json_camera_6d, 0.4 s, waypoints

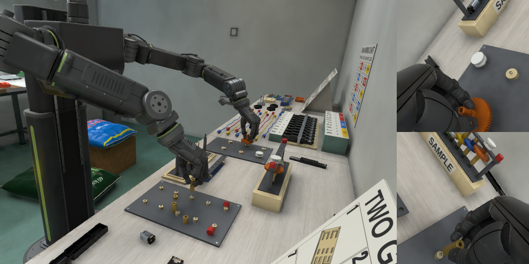R -15 118 629, -6 95 32, 99 8 -7, 5, tips 13 30 105, 20 49 105, 6 47 105, -8 34 51, -18 33 46. L 190 20 996, -6 94 32, -70 -27 66, 6, tips 13 -30 105, 20 -49 105, 5 -47 106, -8 -35 50, -18 -34 46. Base. Camera 377, 6 -94 -33
{"right": {"position": [-0.015, 0.118, 0.629], "rotation": [0.092, -0.316, 0.944, 0.994, 0.083, -0.069], "gripper": 0.005, "thumb": [0.013, 0.030, 0.105], "index": [0.020, 0.049, 0.105], "middle": [0.006, 0.047, 0.105], "ring": [-0.008, 0.034, 0.051], "little": [-0.018, 0.033, 0.046]}, "left": {"position": [0.190, 0.020, 0.996], "rotation": [-0.707, 0.192, -0.680, -0.705, -0.267, 0.658], "gripper": 0.006, "thumb": [0.013, -0.030, 0.105], "index": [0.020, -0.049, 0.105], "middle": [0.005, -0.047, 0.106], "ring": [-0.008, -0.035, 0.050], "little": [-0.018, -0.034, 0.046]}, "base": [0.000, 0.000, 0.000]}

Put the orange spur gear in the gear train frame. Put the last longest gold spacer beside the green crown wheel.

{"right": {"position": [-0.014, 0.114, 0.628], "rotation": [0.076, -0.321, 0.944, 0.995, 0.081, -0.052], "gripper": 0.000, "thumb": [0.013, 0.036, 0.103], "index": [0.019, 0.047, 0.104], "middle": [0.005, 0.044, 0.104], "ring": [-0.008, 0.035, 0.051], "little": [-0.018, 0.033, 0.046]}, "left": {"position": [0.191, 0.016, 0.995], "rotation": [-0.707, 0.195, -0.680, -0.706, -0.264, 0.658], "gripper": 0.000, "thumb": [0.013, -0.037, 0.103], "index": [0.020, -0.048, 0.105], "middle": [0.005, -0.043, 0.104], "ring": [-0.008, -0.035, 0.050], "little": [-0.018, -0.034, 0.046]}, "base": [0.000, 0.000, 0.000]}
